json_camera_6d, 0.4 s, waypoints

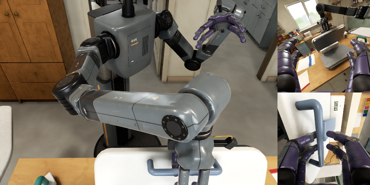R 121 223 564, 0 80 59, 1 59 -80, 19, tips 22 -21 176, 22 17 175, -22 17 175, -22 -20 176. L 325 -220 880, -31 72 -62, -87 4 48, 151, tips 22 88 176, 22 -88 176, -22 -88 176, -22 88 176. Camera 990, 0 -75 -66
{"right": {"position": [0.121, 0.223, 0.564], "rotation": [1.000, -0.007, 0.011, 0.013, 0.595, -0.804], "gripper": 0.019, "thumb": [0.022, -0.021, 0.176], "index": [0.022, 0.017, 0.175], "middle": [-0.022, 0.017, 0.175], "ring": [-0.022, -0.020, 0.176]}, "left": {"position": [0.325, -0.220, 0.880], "rotation": [-0.370, -0.695, -0.617, -0.874, 0.036, 0.484], "gripper": 0.151, "thumb": [0.022, 0.088, 0.176], "index": [0.022, -0.088, 0.176], "middle": [-0.022, -0.088, 0.176], "ring": [-0.022, 0.088, 0.176]}}

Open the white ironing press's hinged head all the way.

{"right": {"position": [0.122, 0.221, 0.565], "rotation": [1.000, -0.006, 0.009, 0.011, 0.597, -0.802], "gripper": 0.036, "thumb": [0.022, -0.028, 0.176], "index": [0.022, 0.027, 0.176], "middle": [-0.022, 0.027, 0.176], "ring": [-0.022, -0.027, 0.176]}, "left": {"position": [0.325, -0.221, 0.881], "rotation": [-0.370, -0.695, -0.616, -0.874, 0.037, 0.484], "gripper": 0.151, "thumb": [0.022, 0.088, 0.176], "index": [0.022, -0.088, 0.176], "middle": [-0.022, -0.088, 0.176], "ring": [-0.022, 0.088, 0.176]}}
